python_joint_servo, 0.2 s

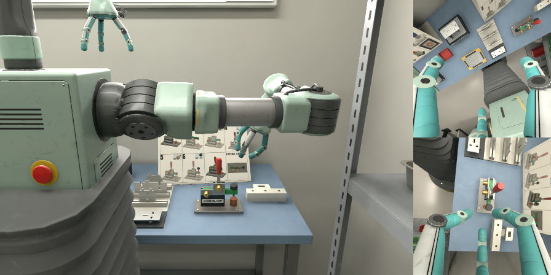R joints 42 87 -38 97 144 -104 65, 382 -474 240, 7 40 -91, 92 -37 -9, 42, tips 0 -29 146, 25 15 147, -25 15 146. L joints 140 1 -108 57 -88 133 -85, 453 -11 584, 0 0 -100, 0 -100 0, 142, tips 0 82 147, 71 -41 147, -71 -41 147. Torso joints 475. Base. Camera -512 -348 554, 96 0 -28, 0 -100 0
right.servo_j([0.728, 1.518, -0.655, 1.699, 2.509, -1.820, 1.137])
right.gripper.move(0.042)
right.move_thumb(0.000, -0.029, 0.146)
right.move_index(0.025, 0.015, 0.147)
right.move_middle(-0.025, 0.015, 0.146)
left.servo_j([2.452, 0.018, -1.892, 0.993, -1.540, 2.323, -1.476])
left.gripper.move(0.142)
left.move_thumb(0.000, 0.082, 0.147)
left.move_index(0.071, -0.041, 0.147)
left.move_middle(-0.071, -0.041, 0.147)
torso.move(0.475)
base.move(0.000, 0.000, 0.000)

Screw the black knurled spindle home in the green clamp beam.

finish()
